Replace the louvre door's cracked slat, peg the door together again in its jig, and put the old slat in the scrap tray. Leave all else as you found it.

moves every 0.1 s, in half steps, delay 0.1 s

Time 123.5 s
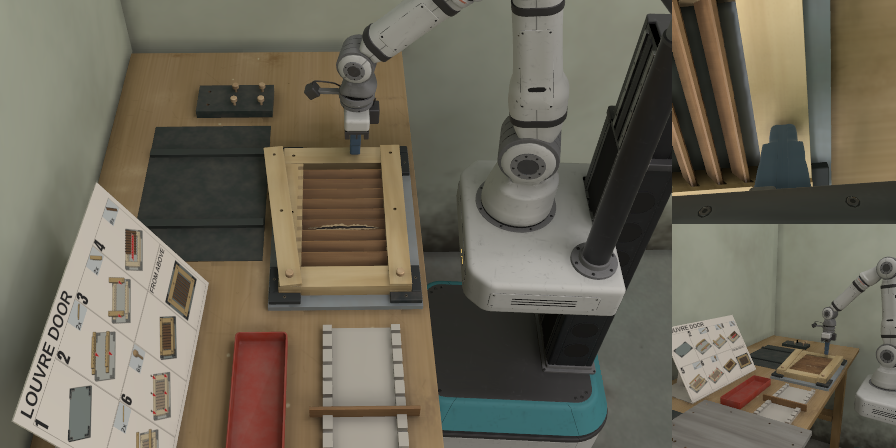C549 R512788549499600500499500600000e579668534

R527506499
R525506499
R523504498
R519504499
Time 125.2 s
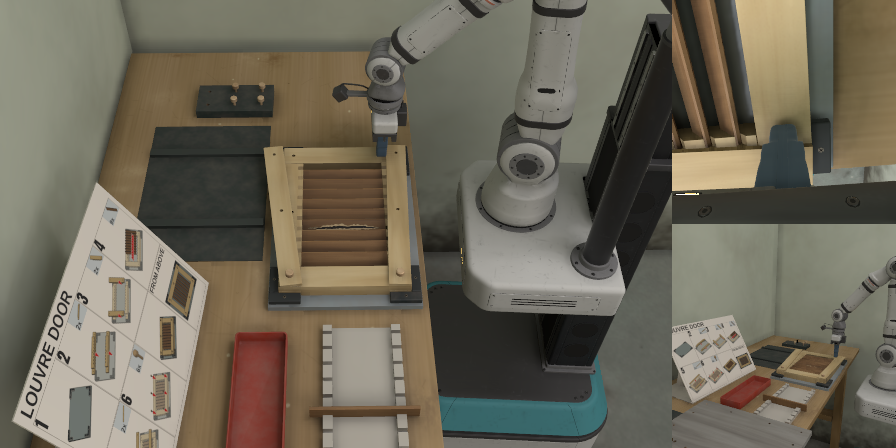C549 R525790549499600500499500600000e590667532

R518498501
R517498499
R517500499
R516502500
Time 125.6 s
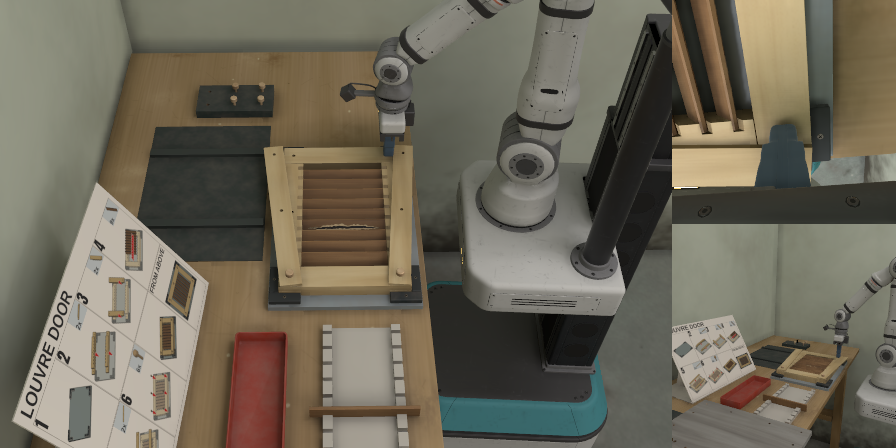C549 R528790549499600500499500600000e594667531

R516502500
hold
hold
hold
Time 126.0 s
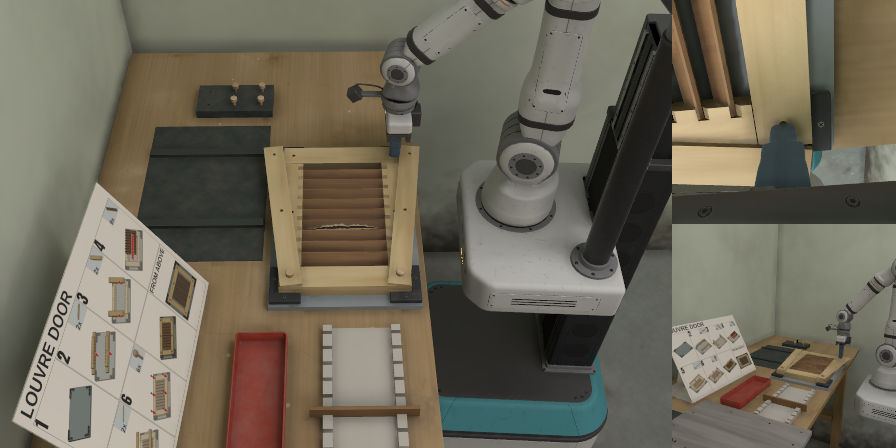C549 R531790548499600500499500600000e596667530

R496494499
R492486498500500500514
R488476497498500499510
R485470494494500498500
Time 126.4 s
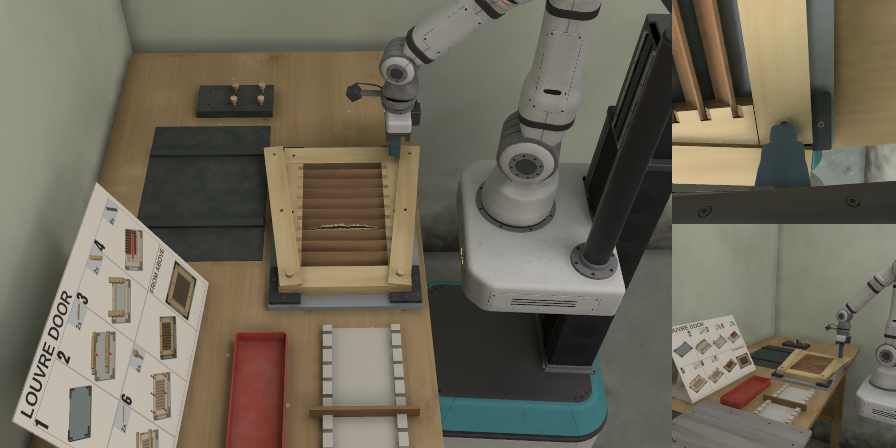C549 R531789548499600500499500600000e597667530

R483466487490500499500
R483464479485500500500
R483472470479500500500
R483484464475500501500
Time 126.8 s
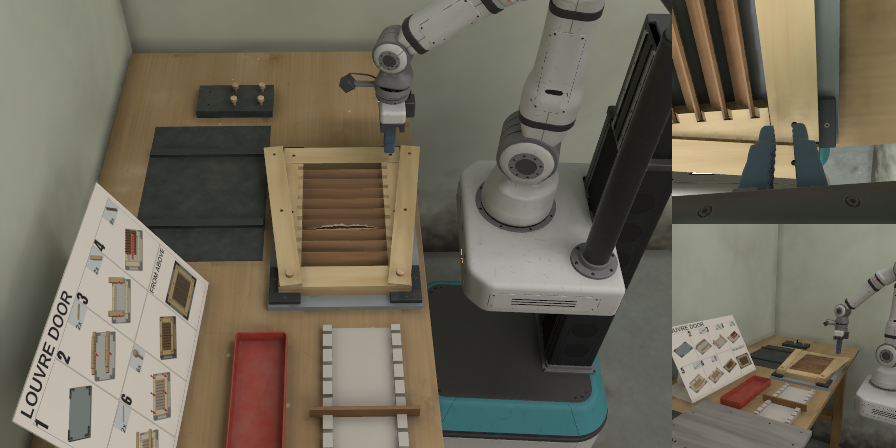C549 R528783546500600494499506600014e599667529

R483496458471500500500
R482500453467500499500
R479502448465500500500
R477502448465500500500
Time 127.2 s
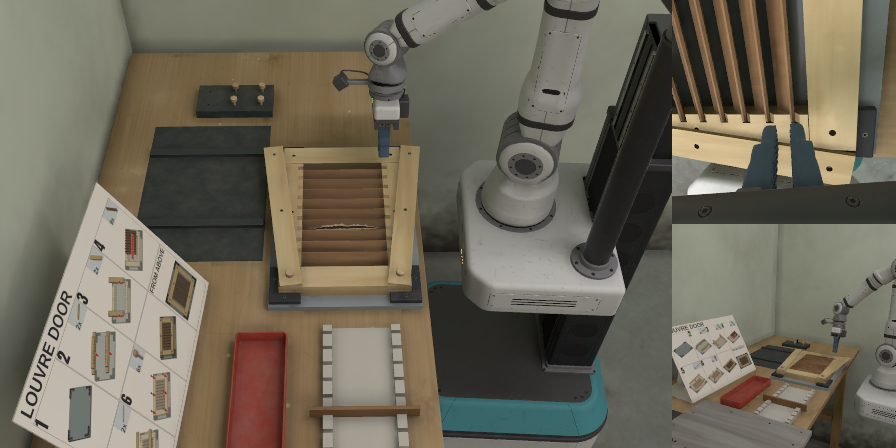C549 R524780538500597475499525597010e595667530

R479502448465500500500
R481500451465500500500
R482500453466500501500
R484498454469500500500
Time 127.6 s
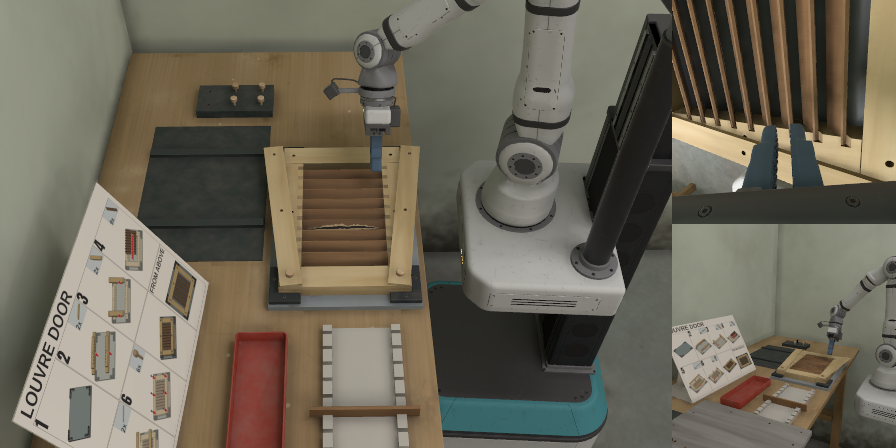C549 R520781527500588452499548588010e586668533

R485498456471500500500
R486498463473500499500
R490504468477502500500
R493508473483502501500
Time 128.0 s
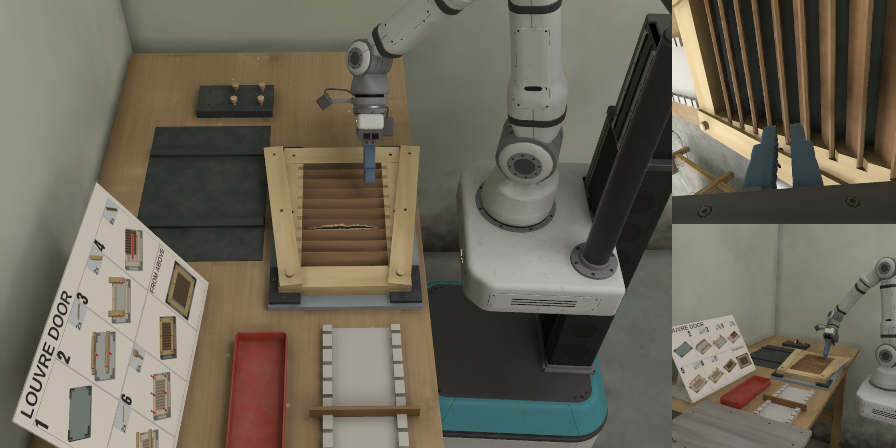C549 R517781519500577436499564577010e578669536

R496512476489500501500
R497514481
R499518481
R501518482
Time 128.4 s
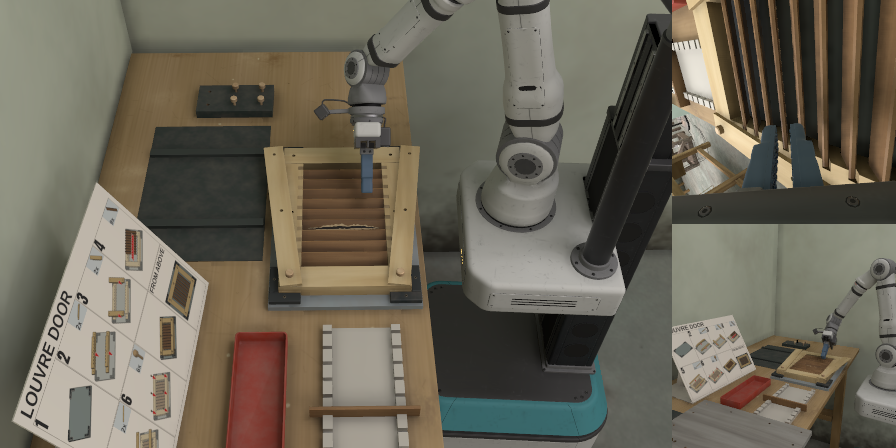C549 R516783514500571429499571571010e572670537

R502516484
R501512488
R500506492
hold
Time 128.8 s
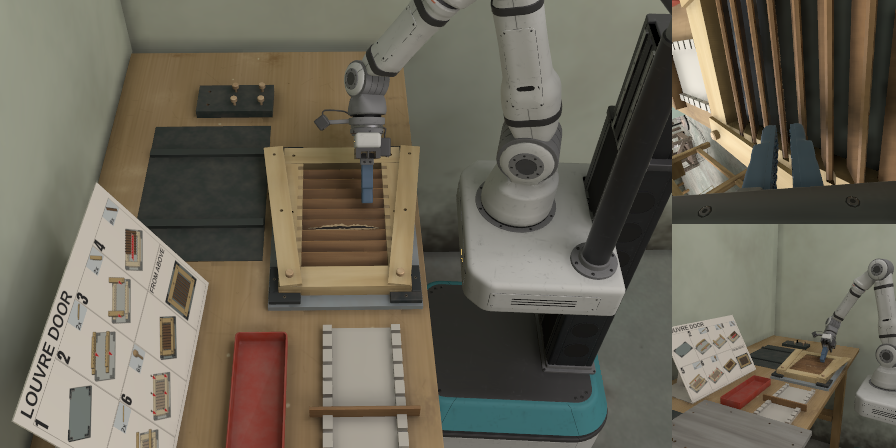C549 R516786510500571429499571571010e570671537

hold
hold
R499500498
R499502496
R500504494
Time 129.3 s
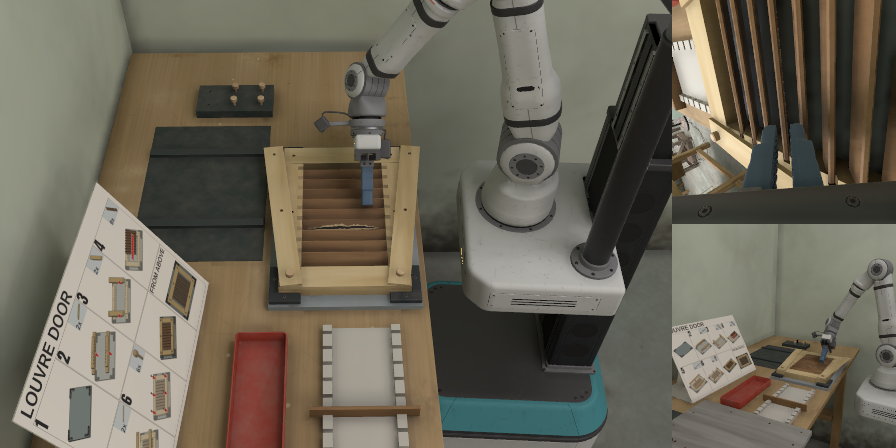C549 R516787510500571429499571571010e570671537

R500506492
R500508492
R500508492
R500508492
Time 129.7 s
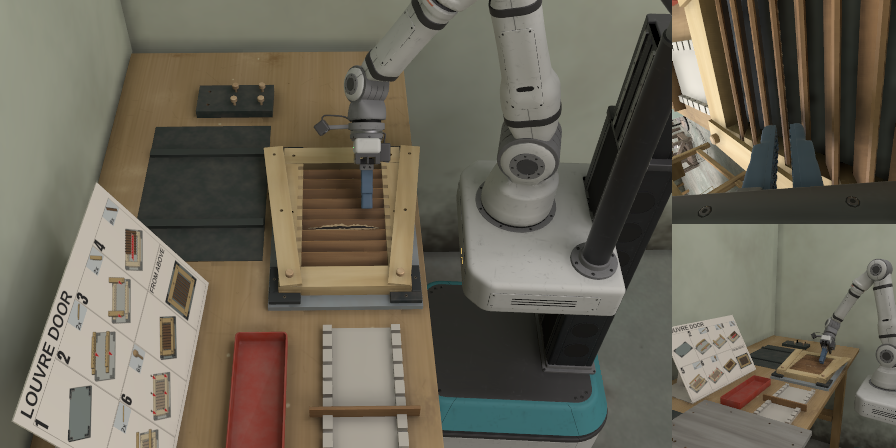C549 R516788508500571430499570571010e569671537

R500508492
R500508492
R500508492
R500508492
